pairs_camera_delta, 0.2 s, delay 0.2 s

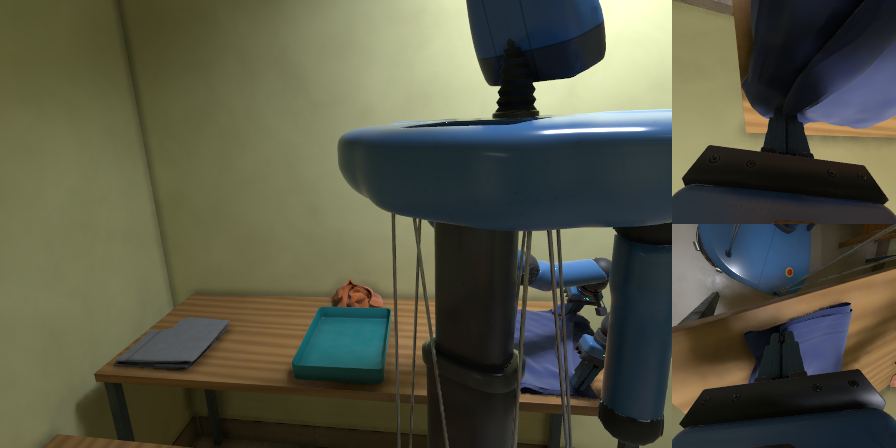R 625 407 1078, -34 87 36, -92 -39 6, 6. L 796 294 1419, -2 70 72, -99 -11 8, 7. Base. Camera 746, -7 -96 -25

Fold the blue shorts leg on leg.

R: position x=+0 y=+0 z=+0 rotation rx=+0.0 ry=+0.0 rz=-0.1 grip=-1 | L: position x=+1 y=+2 z=-1 rotation rx=+0.0 ry=+0.0 rz=-0.1 grip=+1 | base forward=+0 left=+0 turn_left=+0.0
